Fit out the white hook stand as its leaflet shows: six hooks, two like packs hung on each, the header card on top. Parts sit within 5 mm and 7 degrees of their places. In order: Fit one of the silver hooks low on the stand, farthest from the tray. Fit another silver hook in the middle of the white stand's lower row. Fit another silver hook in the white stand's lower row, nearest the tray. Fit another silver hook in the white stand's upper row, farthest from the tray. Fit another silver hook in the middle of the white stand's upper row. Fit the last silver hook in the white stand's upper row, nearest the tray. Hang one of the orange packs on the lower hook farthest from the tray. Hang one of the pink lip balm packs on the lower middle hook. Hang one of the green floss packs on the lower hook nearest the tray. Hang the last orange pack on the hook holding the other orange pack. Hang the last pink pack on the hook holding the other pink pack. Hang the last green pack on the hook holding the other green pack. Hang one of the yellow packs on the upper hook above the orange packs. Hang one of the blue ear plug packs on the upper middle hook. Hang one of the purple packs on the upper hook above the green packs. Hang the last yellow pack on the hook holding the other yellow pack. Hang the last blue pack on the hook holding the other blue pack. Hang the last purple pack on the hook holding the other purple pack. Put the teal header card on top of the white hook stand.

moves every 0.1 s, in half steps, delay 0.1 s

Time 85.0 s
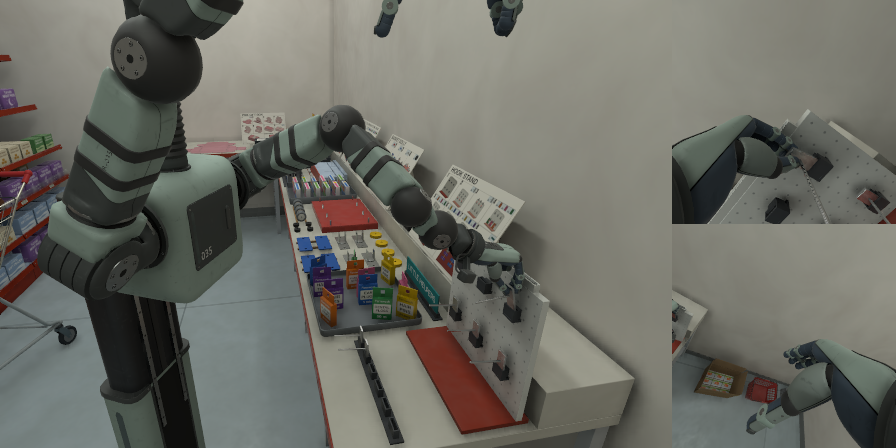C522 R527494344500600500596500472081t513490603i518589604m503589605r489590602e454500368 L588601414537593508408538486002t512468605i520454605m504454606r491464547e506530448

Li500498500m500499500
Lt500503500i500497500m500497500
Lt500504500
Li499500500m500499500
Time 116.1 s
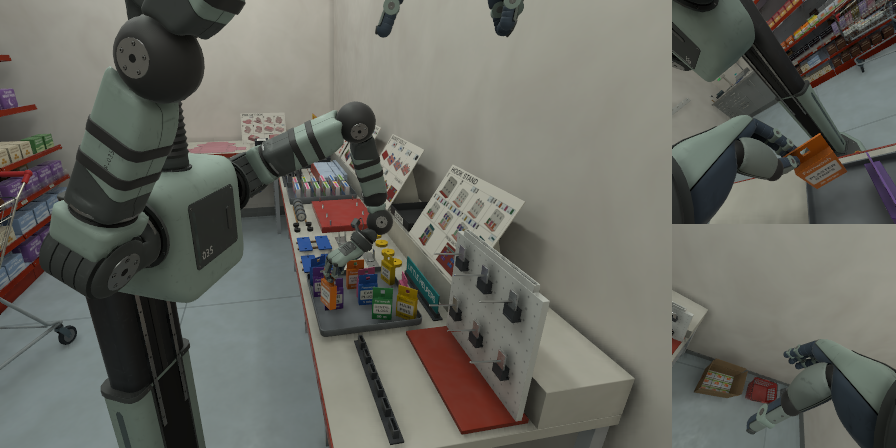C522 R527493344500600500596500472081t513490603i518589604m503589605r489590602e454500368 L502631486476597510580514559000t513468604i520457605m506456605r491465549e510524478

L530456485502460501500t501495499
L541486480502448501500i499503499
L547496479500444500500
L546496476500442500500m499502500
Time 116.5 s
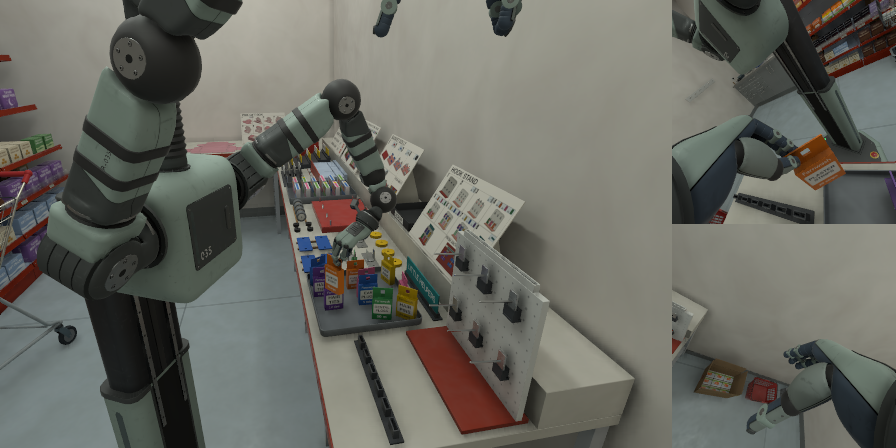C522 R527494344500600500596500472081t513490603i518589604m503589605r489590602e454500368 L509622482474596504558513580000t513468604i520457605m506456605r491465549e505520494

L544496475500442500500
L541496473500442500500
L541496473502442501500e478508554
L543496474502442501500e480506544
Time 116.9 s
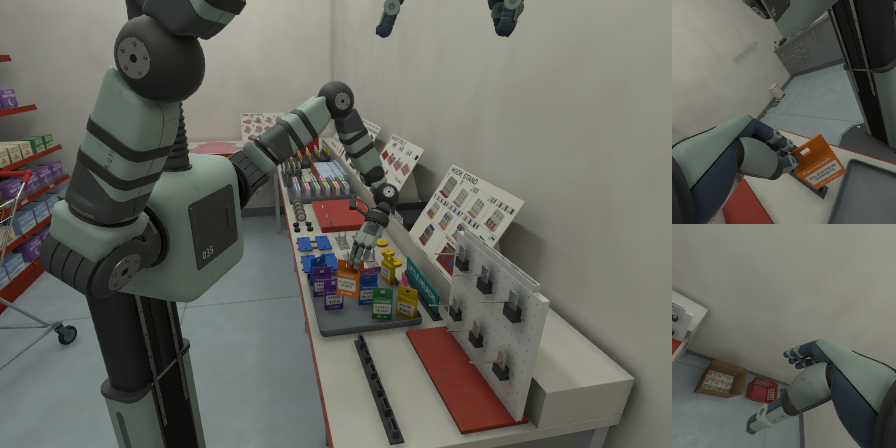C522 R527493344500600500596500472081t513490603i518589604m503589605r489590602e454500368 L519622477474596492519513597000t513468604i520457606m505456606r491465549e501522507

L544498475500442500500
L543500474500444500500
L541498473501444498500
L541498473503442499500
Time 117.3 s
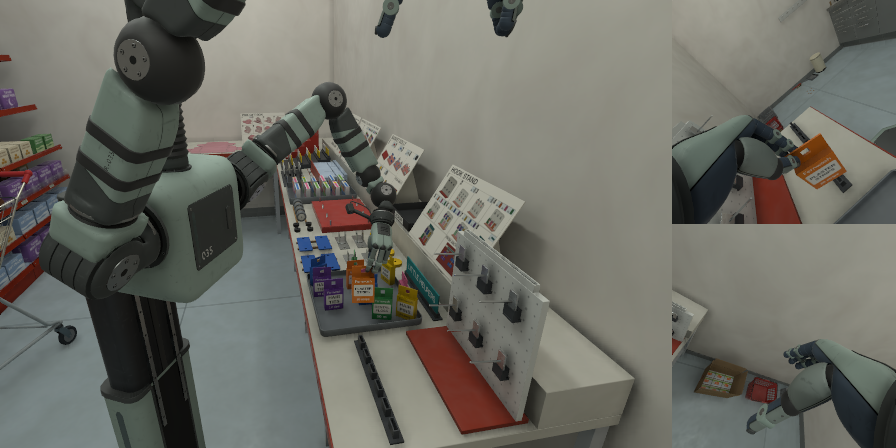C522 R527494344500600500596500472081t513490603i518589604m503589605r489590602e454500367 L529622471479596483477512596000t513468604i520457606m505456606r491465549e498522513

L541500473502442501500
L542506464500442500500
L543514449500444500500
L545520438502446501500
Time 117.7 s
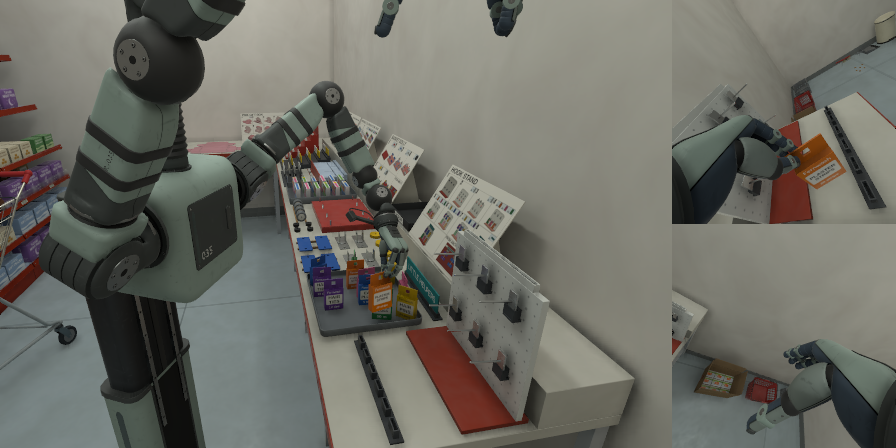C522 R527493344500600500596500472081t513490603i518589604m503589605r489590602e454500367 L539623464488596476439512578000t513468604i520457606m505456606r491465549e499522511

L544524428502448501500
L541526424501450498500
L539526423501452498500
L538528425502452501500r500500501
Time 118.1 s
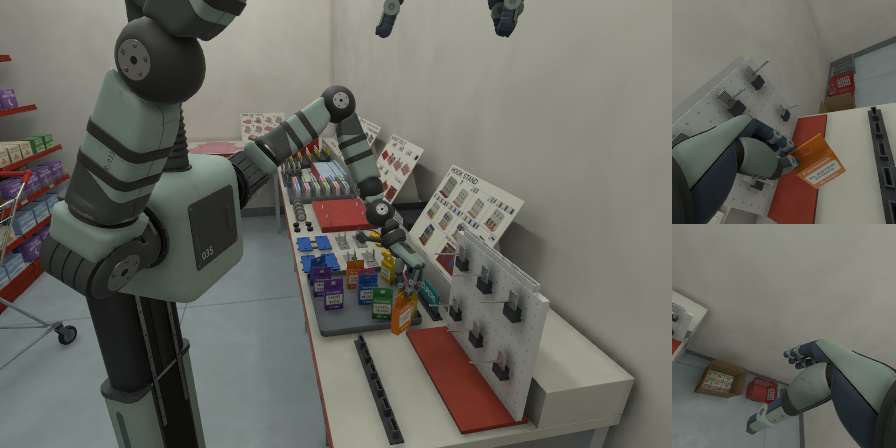C522 R527494344500600500596500472081t513490603i518589604m503589605r489590602e454500367 L549628449497596473414511549000t513468604i520457606m505456606r491465549e507525498

L539528423502452501500
L539528423501454498500
L539526423501454498500e522534393
L541526424500454500500
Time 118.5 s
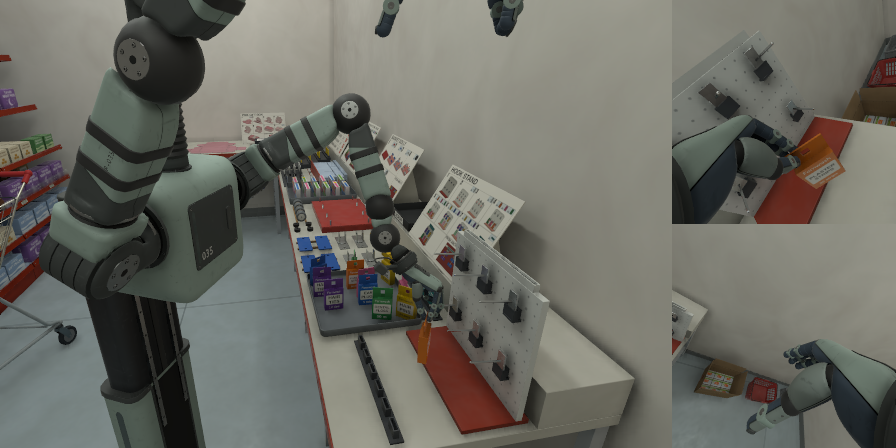C522 R527494344500600500596500472081t513490603i518589604m503589605r489590602e454500368 L559634433506596474402511517000t513468604i520457606m505456606r491465549e513530475

L541526429500454500500
L534524437500458500500
L524516449500468500500
L515510470501480498500
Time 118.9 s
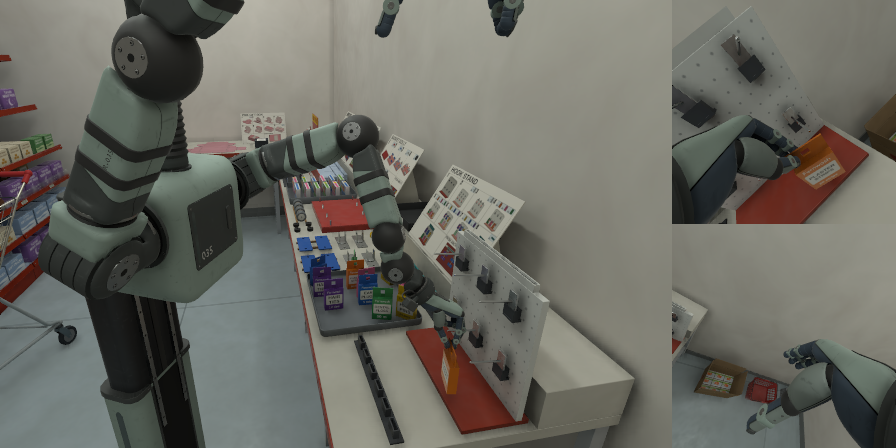C522 R527494344500600500596500472081t513490603i518589604m503589605r489590602e454499368 L567640418513596477401510486000t513468604i520457606m505456606r491465549e514540457

L506504490501490498500
hold
hold
hold
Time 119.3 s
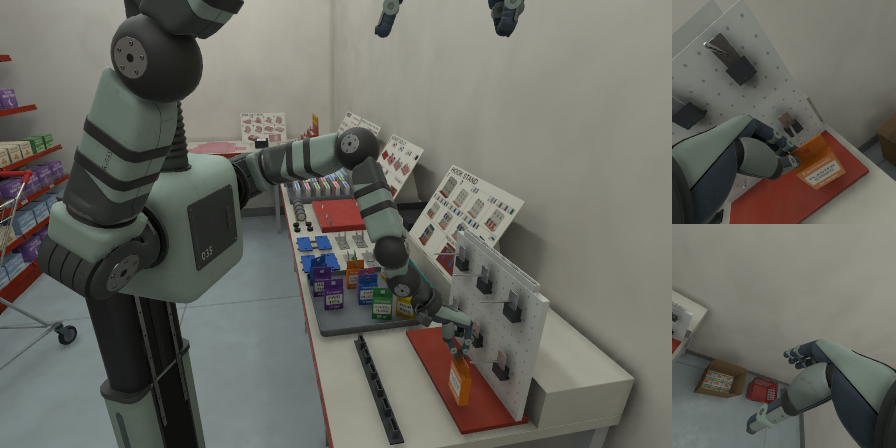C522 R527493344500600500596500472081t513490603i518589604m503589605r489590602e454499368 L569641415515596478403511480000t513468604i520457606m505456606r491465549e514542454

hold
L502500501500494496500
L506502501501490491500
L511502502500488488500
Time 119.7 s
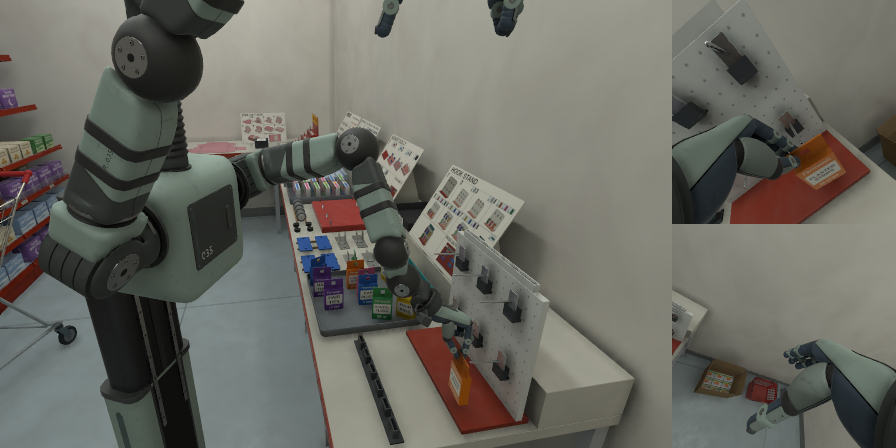C522 R527494344500600500596500472081t513490603i518589604m503589605r489590602e454499368 L570641415518596478404513477000t513468604i520457606m505456606r491465549e514543452

L517502503498486487500
L529504505
L542504511
L549504514
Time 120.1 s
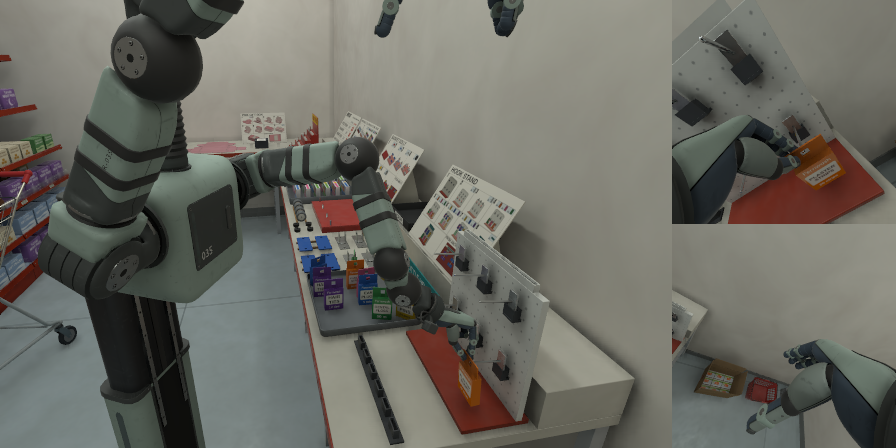C522 R527494343500600500596500472081t513490603i518589604m503589605r489590602e454499368 L575642416526594479406519470000t513468604i520457606m505456606r491465549e514548451

L548504514
L534506508
L519506504
L506504501
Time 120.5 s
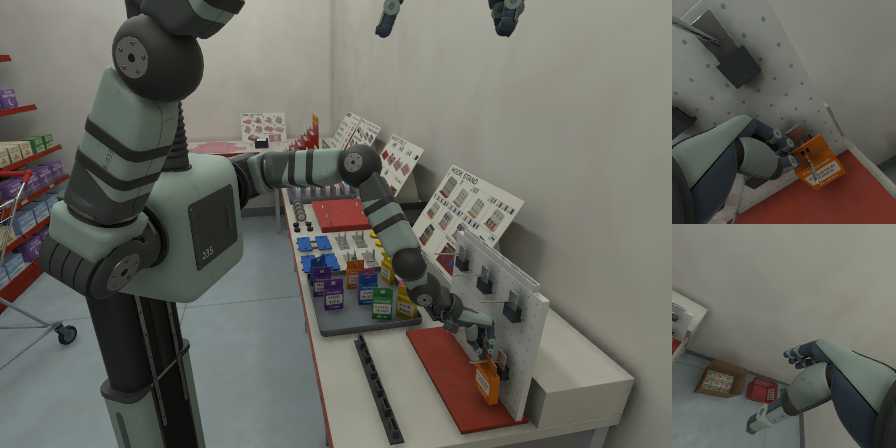C522 R527494344500600500596500472081t513490603i518589604m503589605r489590602e454499368 L584643418525594479406519470000t513468604i520457606m505456606r491465549e515551452

hold
hold
hold
hold
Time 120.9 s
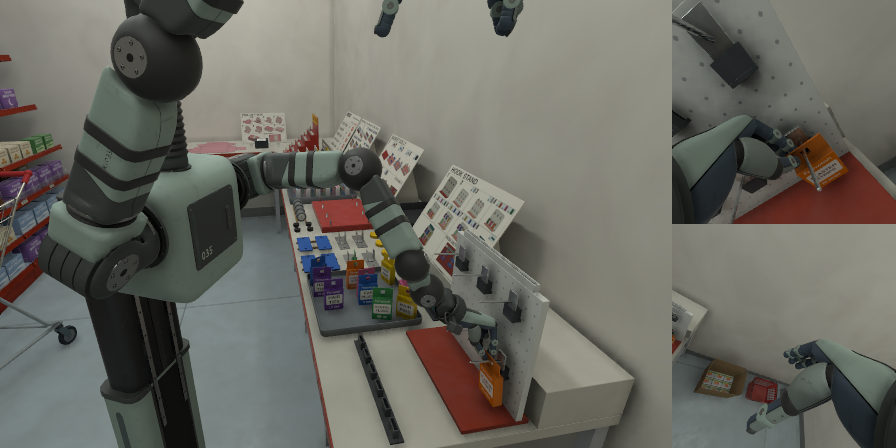C522 R527493344500600500596500472081t513490603i518589604m503589605r489590602e454499368 L585644418526594479406519470000t513468604i520457605m505456606r491465549e515552452

hold
hold
L496498502
hold
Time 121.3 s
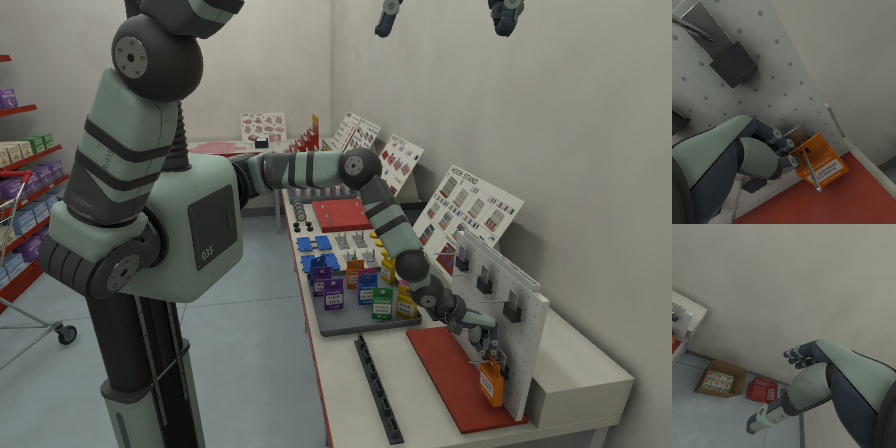C522 R527494344500600500596500472081t513490603i518589604m503589605r489590602e454499368 L585644418526594479406519470000t513468604i520457605m505456606r491465549e515552452

hold
L499500502
Lt500495498m500503498
Lt500501499i500499500m500499500
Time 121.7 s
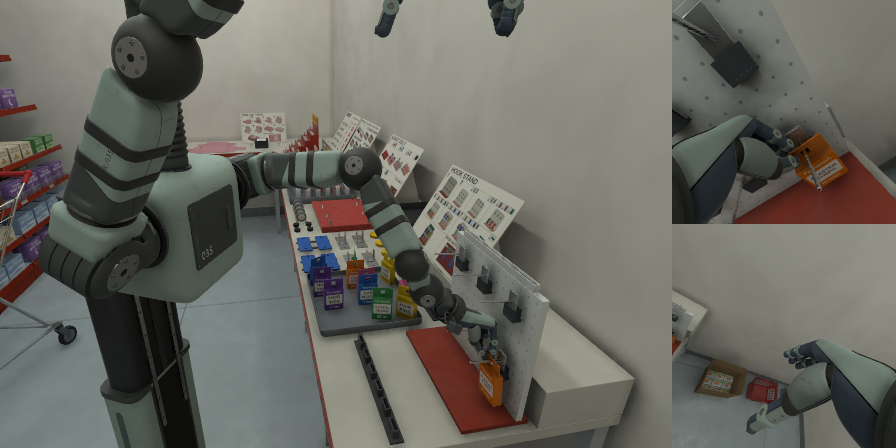C522 R527494344500600500596500472081t513490603i518589604m503589605r489590602e454499368 L585644418526594479406519470000t513468604i520457606m505456606r491465549e516552452

hold
Lt501501499i500499500
Lt501503500i500499500m501499500
Lt500505501i500499500m500499500
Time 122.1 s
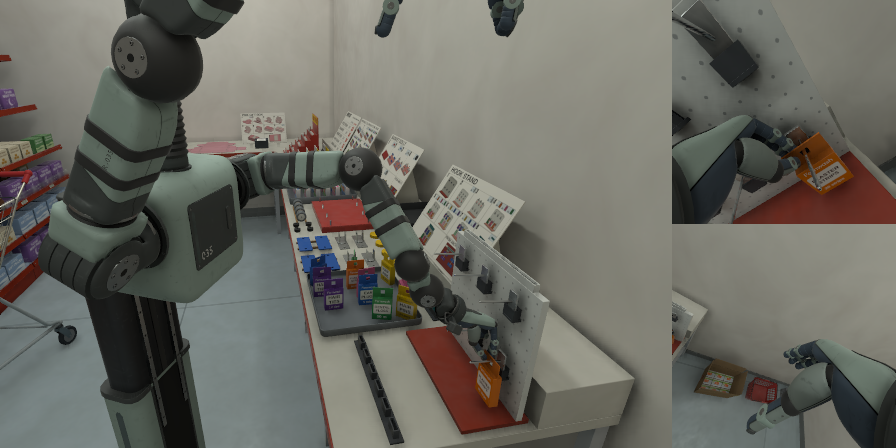C522 R527494344500600500596500472081t513490603i518589604m503589605r489590602e454499368 L585644418526594479406519470002t513469604i520456606m505455606r491465549e516552452

Lt499505501i500499500m500499500
Lt498505501i500499500m500498500
Lt498503500i500499500m500498500
Li500499500
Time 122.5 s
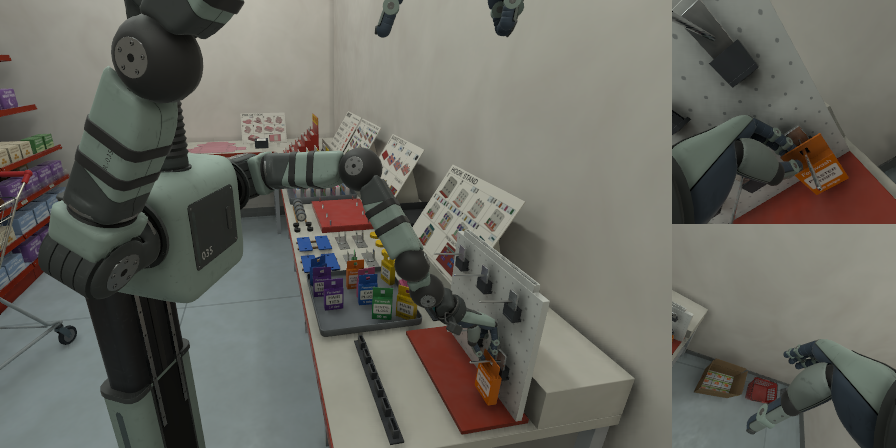C522 R527493344500600500596500472081t513490603i518589604m503589605r489590602e454499368 L585644418526594479406519470009t512475605i520455605m505453606r491465549e516552452

Li500499500m500498500
Li500499500
Li500499500
Li500499500m499498500
L497494501t501497500i500495500m500497500r500501505
L497486501i500495500
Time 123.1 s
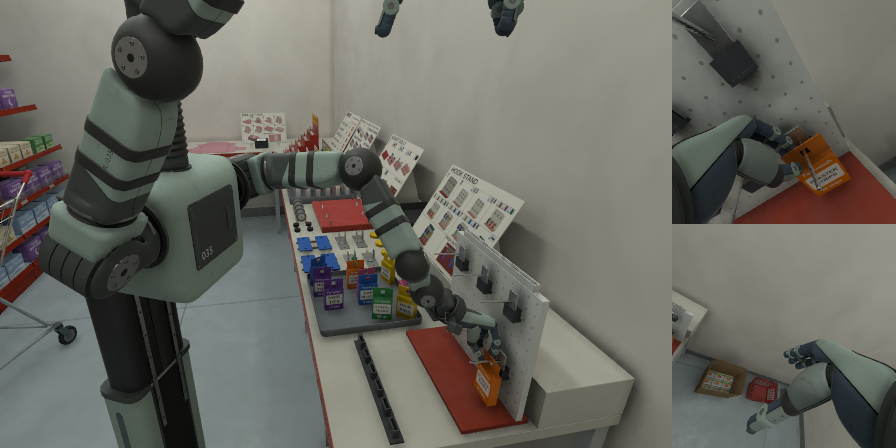C522 R527493344500600500596500472081t513490603i518589604m503589605r489590602e454499368 L585644418526594479406519470012t511476604i520453605m505450606r491465550e515552452

L497474501r500501504
L497464501t501499500i500497500r500500502
L481460501
L454464496r500500501
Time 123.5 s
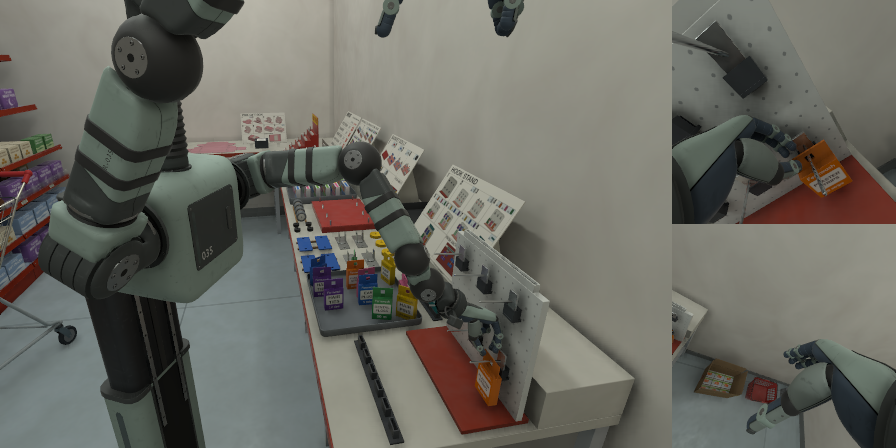C522 R527494344500600500596500472081t513490603i518589604m503589605r489590602e454499368 L585638418526594479406519470013t512473604i520448605m505448606r491466555e515546453

L425474498
L403484504
L401492519
L407498541
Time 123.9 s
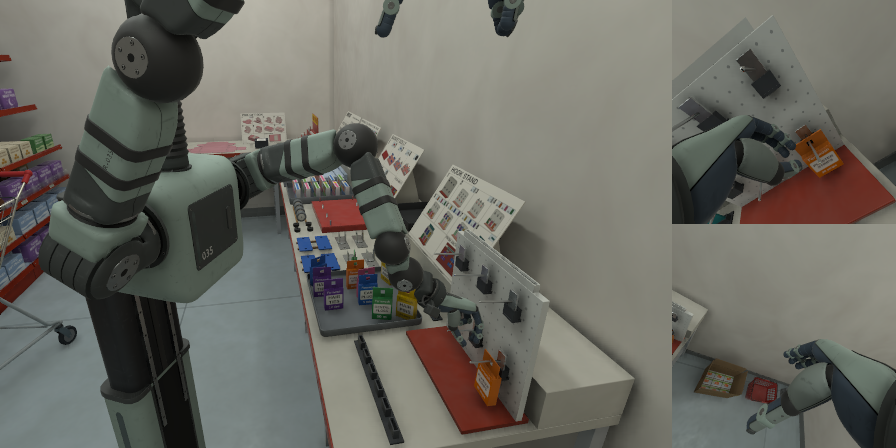C522 R527493344500600500596500472081t513490603i518589604m503589605r489590602e454499368 L568634418526594479406519470013t512473604i520448605m505448606r491466555e512537453

L432500567
L464502590502502501500
L489504604
L497504609499504502500
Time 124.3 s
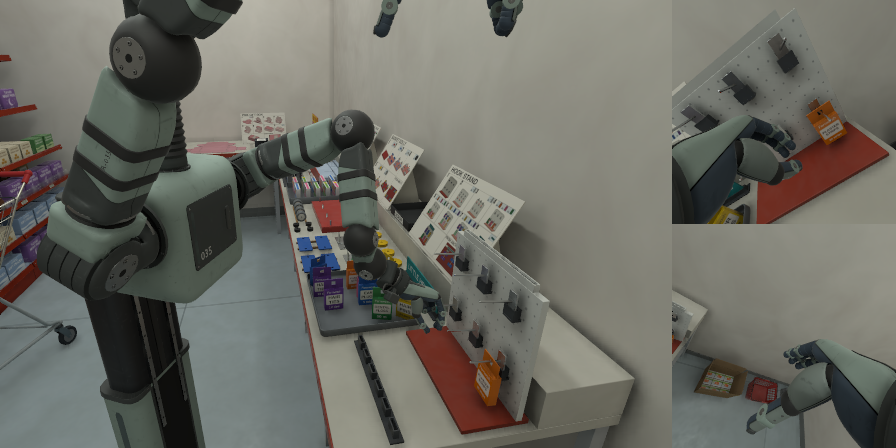C522 R527494343500600500596500472081t513490603i518589604m503589605r489590602e454500368 L556634433526595480406519471013t512473604i520448605m505448606r491466556e513532463

L498504607499504502500
L498504607501504503500
L498502607
L498502605501504503500
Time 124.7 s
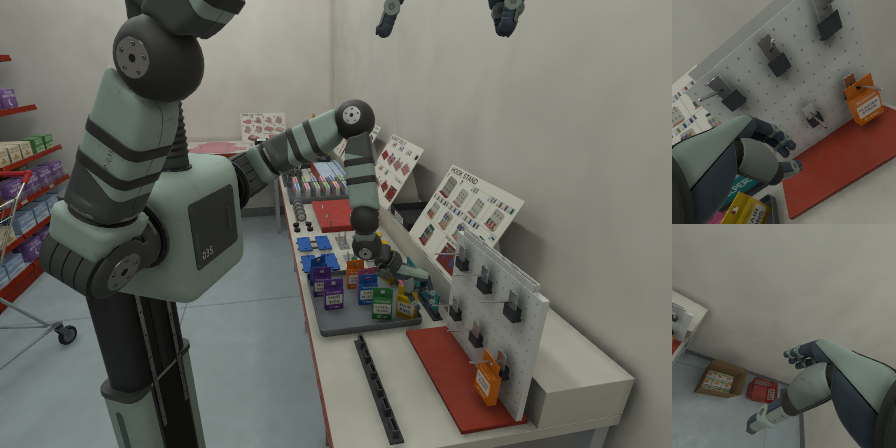C522 R527494344500600500596500472081t513490603i518589604m503589605r489590602e454499368 L557635457523595479405518474013t512473604i520448605m505448606r491466556e512529485

L498502605501506503500
L499502606502506501500
L502502605500506500500
L500502604499508502500
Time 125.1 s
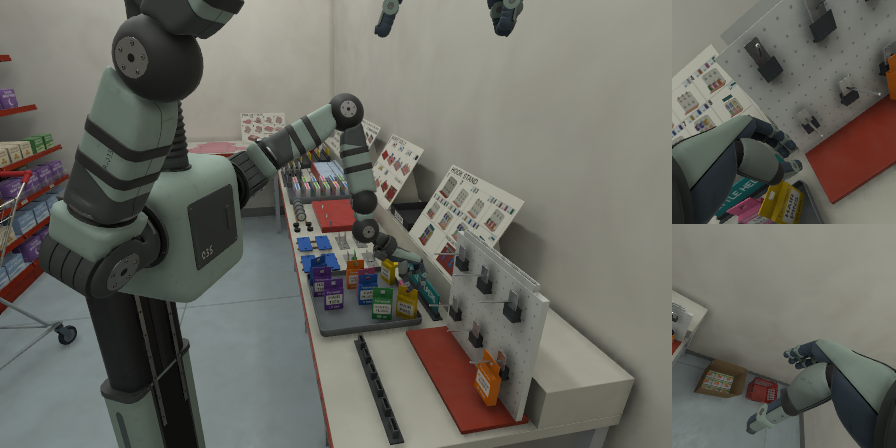C522 R527493344500600500596500472081t513490603i518589604m503589605r489590602e454500368 L557636480521596480404517477013t512473604i520448605m505448606r491466556e506529506

L499502606501508503500
L500502604503508502500
L499502598502508501500
L498504591502508501500
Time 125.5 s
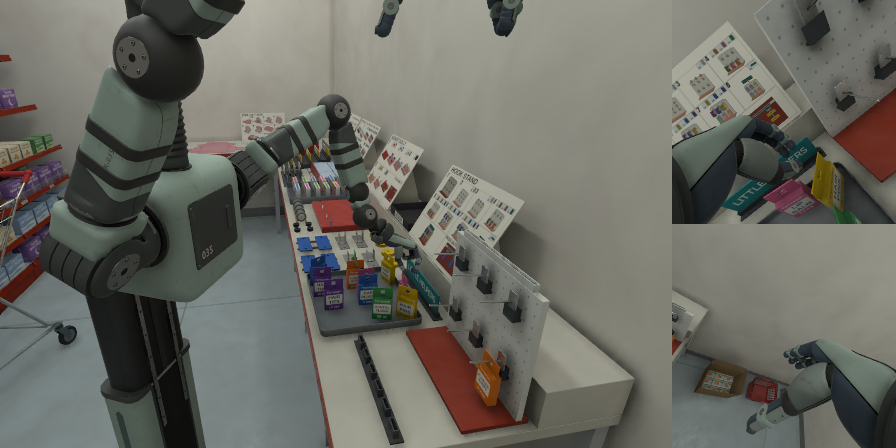C522 R527493344500600500596500472081t513490603i518589604m503589605r489590602e454500368 L557637503518596479403515483013t512473604i520448605m505448606r491466556e499531519

L499514571502506501500
L498524543
L498524520502502501500
hold
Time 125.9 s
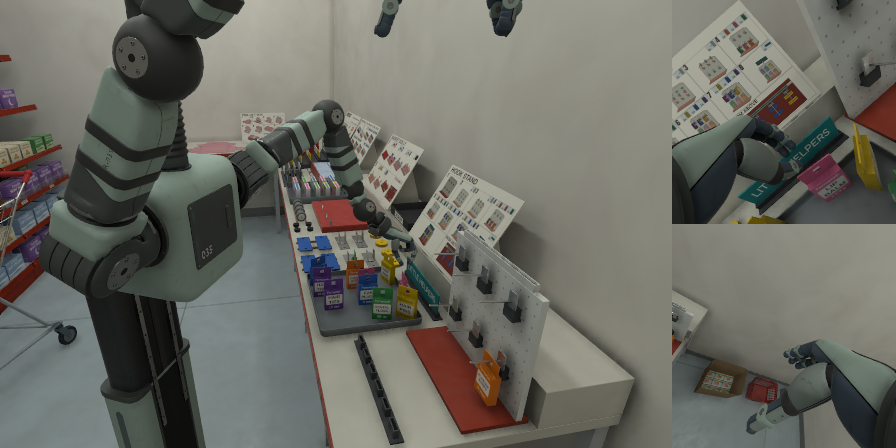C522 R527493344500600500596500472081t513490603i518589604m503589605r489590602e454500367 L557641516516596479402514487013t512473604i520448605m505448606r491466556e498536524

L498502499500500500500
hold
hold
hold
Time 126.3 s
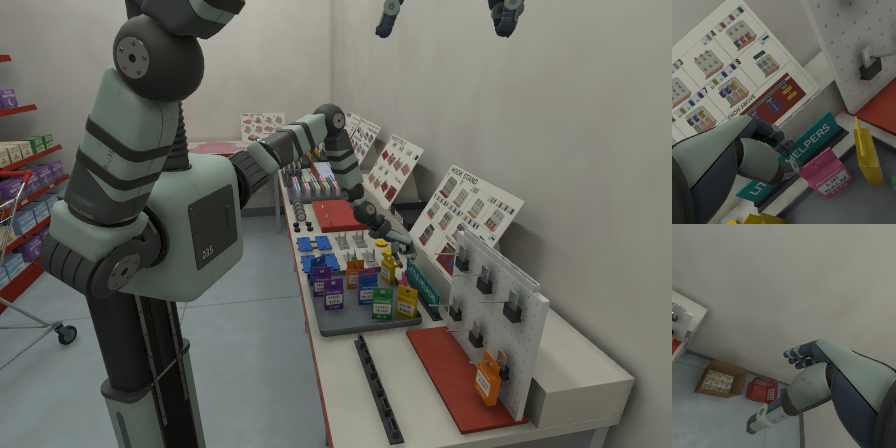C522 R527494344500600500596500472081t513490603i518589604m503589605r489590602e454500368 L557642517516596479402514487013t512473604i520448605m505448606r491466556e498537524

hold
L498496496
hold
L498496496
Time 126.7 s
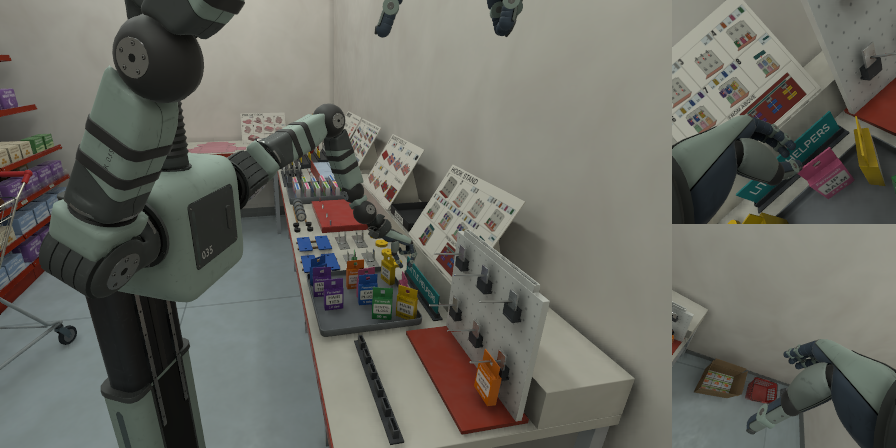C522 R527493344500600500596500472081t513490603i518589604m503589605r489590602e454500368 L557642516516596479402514487013t512473604i520448605m505448606r491466556e498536524

hold
hold
L496518502t500502500i500498500m500498500
L494538506t500503500e502538517
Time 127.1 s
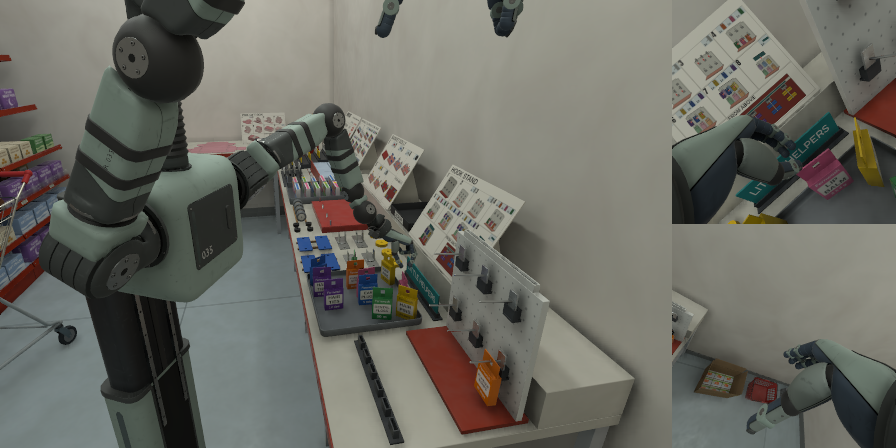C522 R527493344500600500596500472081t513490603i518589604m503589605r489590602e454500368 L557643516516596479402514487014t512473604i520447605m505447606r491466556e498538524

L495544504
L497536501
L497520498
hold
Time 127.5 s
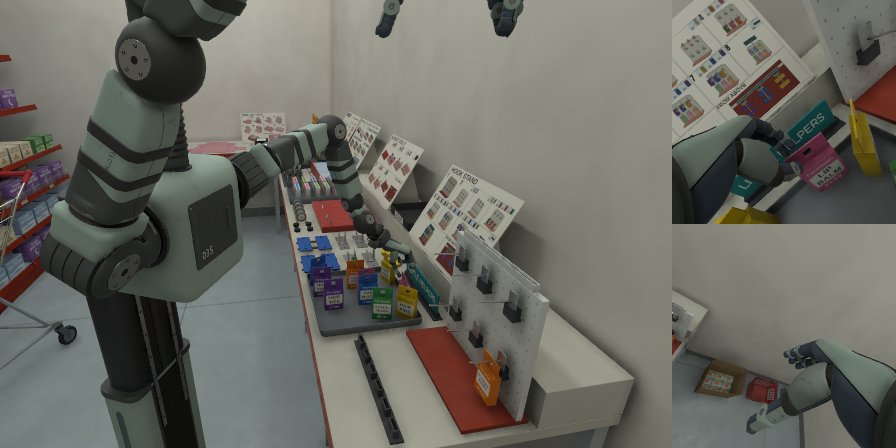C522 R527494344500600500596500472081t513490603i518589604m503589605r489590602e454500367 L557651517516596479402514487018t512476604i520446605m505446606r491466556e499545527

L497498498
hold
Lt500498500i500501500m500503499
Lt500495500i500505500m500506500
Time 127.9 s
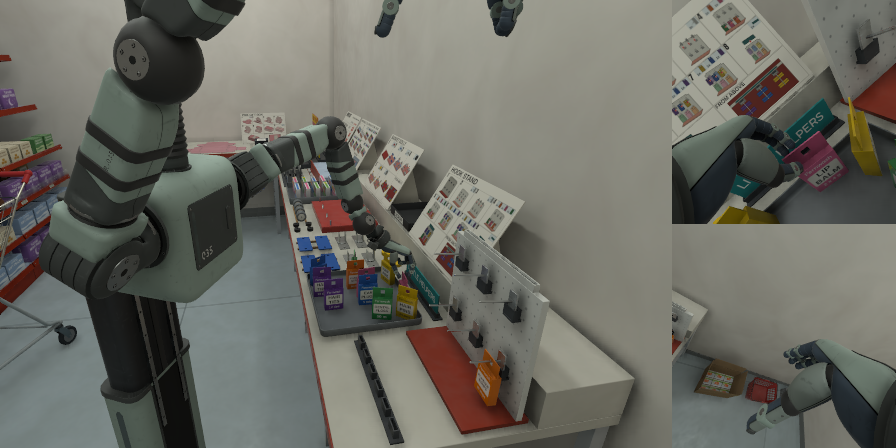C522 R527493344500600500596500472081t513490603i518589604m503589605r489590602e454500367 L557651517516596479402514487017t512476604i520446605m505446605r491466556e499545527

hold
Lt500495500i500505500m500505500
Lt500496500i500505500m500506500
Lt500496500i500505500m500506500
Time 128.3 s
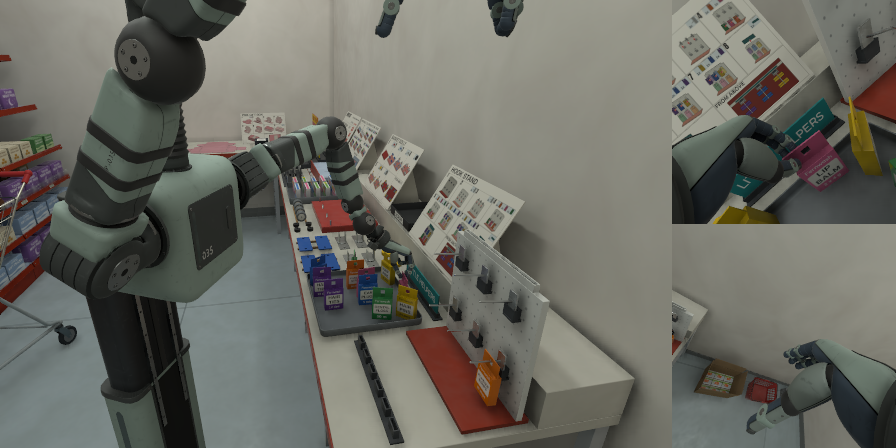C522 R527494344500600500596500472081t513490603i518589604m503589605r489590602e454500367 L557651517516596479402514487005t512470604i520452605m505454606r491466556e499545527

Lt500496500i500505500
Lt500495500i500505500
Lt500496498i499502499m500502498
Lt501491496i498504497m500505497r500500498
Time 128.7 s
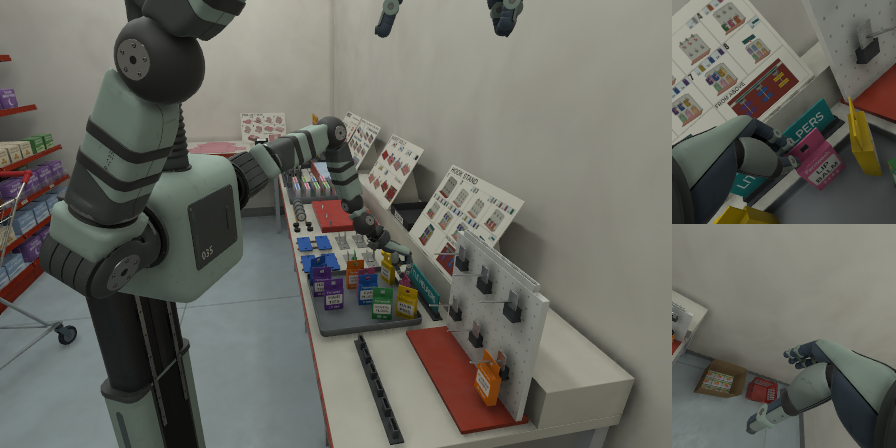C522 R527493344500600500596500472081t513490603i518589604m503589605r489590602e454500367 L557651517516596479402514487000t513468605i521455606m505457606r491466556e499545527

Lt502486494i498507496m499507496
Li499505497r500500497
Li499506497
Lm500507497r500500498
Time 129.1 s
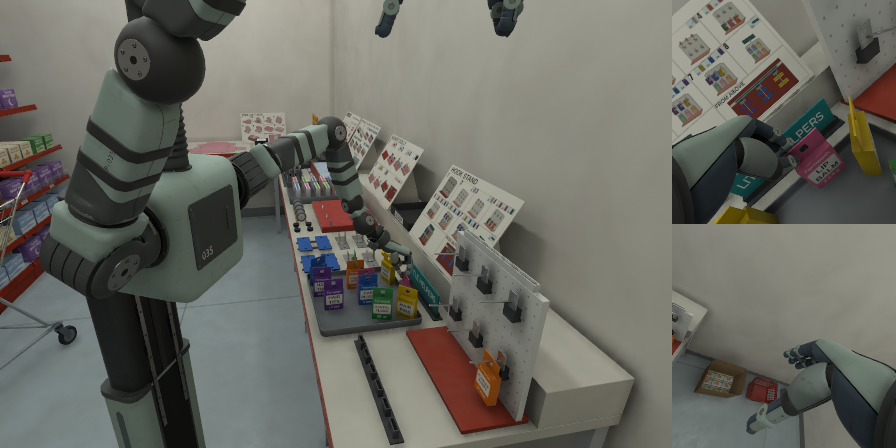C522 R527494344500600500596500472081t513490603i518589604m503589605r489590602e454500367 L557651517516596479402514487000t513467604i520456605m504457605r491466553e499545527

Lr500500498
L497494498t501488496i498505498m500506497r500500498
L497474498t501490497i498504499r500500498
L498450499t500492498i499504499m500505498r500500498
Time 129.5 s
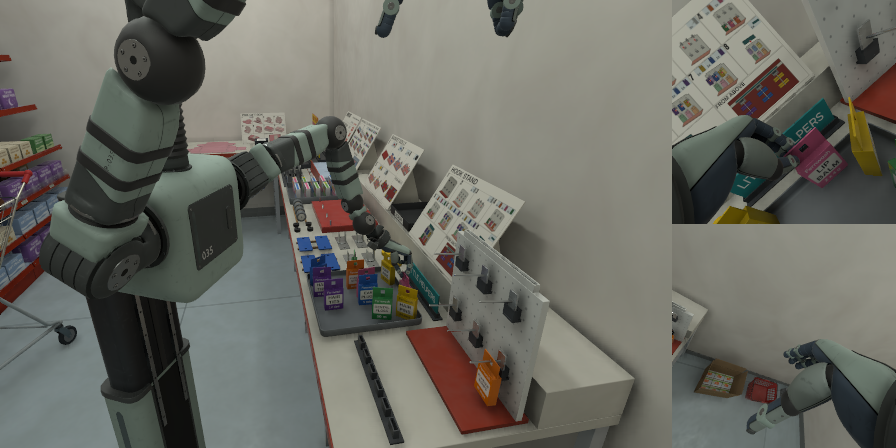C522 R527494344500600500596500472081t513490603i518589604m503589605r489590602e454500367 L556650517516596479402513487000t513467604i520456605m505458605r491466550e499543527

L498422499t500493498m500504498r500499498
L497406498i499504498r500499498
L497396494t500493498i499503499
L493398484t500494498m500503498r500499499
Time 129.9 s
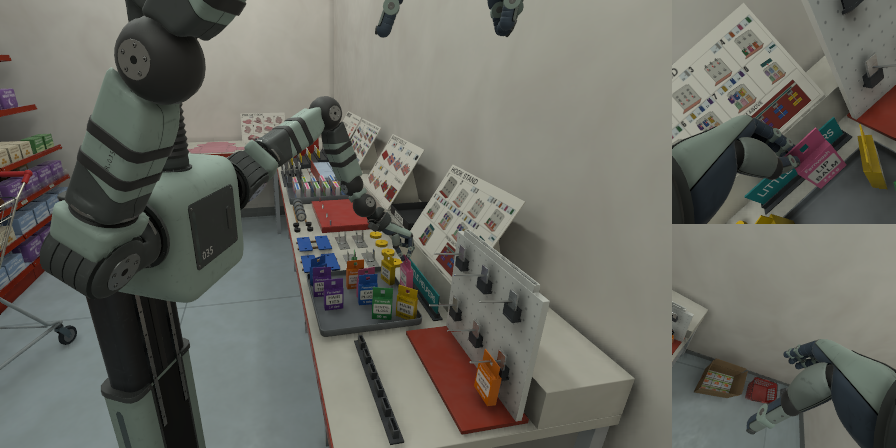C522 R527493344500600500596500472081t513490603i518589604m503589605r489590602e454500367 L557631517516596479402514487000t512467604i520456605m505457606r491465548e494527522

L481432450499498502500r500499500
L468470415499496502500
L464490398499494502500r500500501
L465494397i500503499
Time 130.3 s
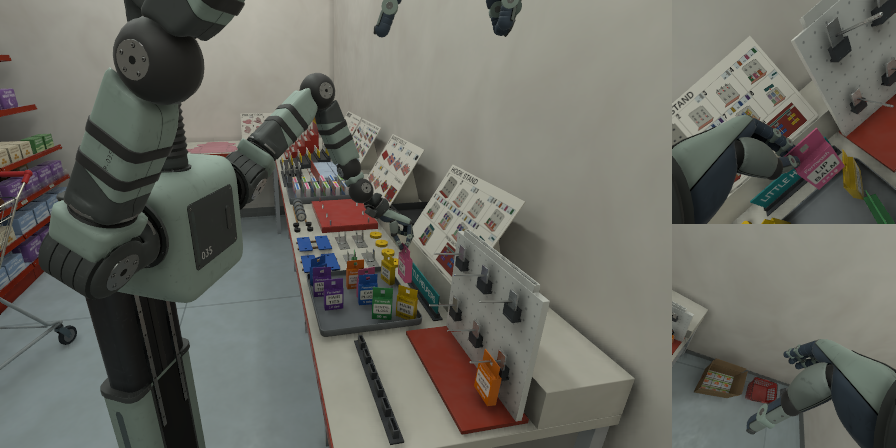C522 R527494344500600500596500472081t513490603i518589604m503589605r489590602e454500367 L551622502516596479402513484000t512467604i520456606m506457605r491464548e492515512

L463496396499496502500t500495498
L460496396499494502500
L465498397499494502500
L474502397499496502500
